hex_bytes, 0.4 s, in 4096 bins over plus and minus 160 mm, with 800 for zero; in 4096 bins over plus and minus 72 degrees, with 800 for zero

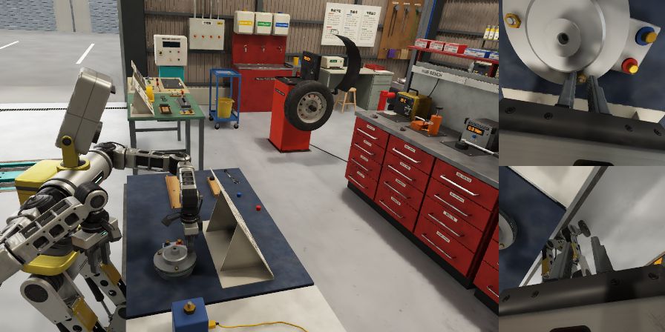R -358 655 758, 0 100 0, -39 0 -92, 29. L -168 818 1066, 0 100 1, -28 -1 96, 19. Base. Camera 886, 3 41 91, 100 -6 0

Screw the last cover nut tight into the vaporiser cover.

800800800800800800BB680D7F87F88047FD4C6D53800800800
